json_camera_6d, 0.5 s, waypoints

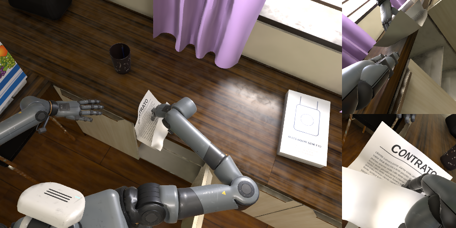R -28 40 1199, 8 49 87, -81 -47 34, 96, tips 18 -12 122, 29 106 123, 6 107 124, -18 107 121. L -401 14 1197, 12 28 95, -96 28 3, 28, tips 58 -103 74, 33 -142 96, 6 -153 101, -22 -144 97. Camera 1883, 5 -43 -90
{"right": {"position": [-0.028, 0.040, 1.199], "rotation": [-0.574, 0.733, -0.364, -0.815, -0.467, 0.344], "gripper": 0.096, "thumb": [0.018, -0.012, 0.122], "index": [0.029, 0.106, 0.123], "middle": [0.006, 0.107, 0.124], "ring": [-0.018, 0.107, 0.121]}, "left": {"position": [-0.401, 0.014, 1.197], "rotation": [0.252, 0.919, -0.304, -0.961, 0.275, 0.035], "gripper": 0.028, "thumb": [0.058, -0.103, 0.074], "index": [0.033, -0.142, 0.096], "middle": [0.006, -0.153, 0.101], "ring": [-0.022, -0.144, 0.097]}}

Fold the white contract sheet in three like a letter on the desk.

{"right": {"position": [-0.028, 0.043, 1.202], "rotation": [-0.572, 0.730, -0.373, -0.815, -0.454, 0.361], "gripper": 0.096, "thumb": [0.018, -0.013, 0.122], "index": [0.029, 0.106, 0.124], "middle": [0.006, 0.111, 0.124], "ring": [-0.018, 0.107, 0.121]}, "left": {"position": [-0.401, 0.014, 1.199], "rotation": [0.252, 0.918, -0.305, -0.961, 0.276, 0.034], "gripper": 0.028, "thumb": [0.058, -0.103, 0.073], "index": [0.033, -0.142, 0.096], "middle": [0.006, -0.153, 0.102], "ring": [-0.022, -0.144, 0.097]}}
